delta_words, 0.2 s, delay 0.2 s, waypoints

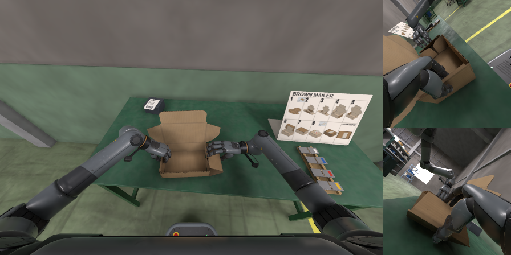R 113 592 325, -75 66 -3, -66 -75 -2, 80, tips 17 -13 122, 27 83 125, 6 83 125, -16 84 121. L -151 608 309, 0 100 0, -100 0 -1, 3, tips 17 -37 123, 24 -57 124, 6 -57 124, -14 -57 120. Base. Head 0 49. Camera 667, 0 75 66, 100 0 0

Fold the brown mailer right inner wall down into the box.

R left 14 up 4 away 2 tipaway 0 close 13t500515504i500498500m500498500r500494500 L left 1 down 8 tipaway 0 close 3t504474489i499515494m500508497r500502499 B500500499 E499500
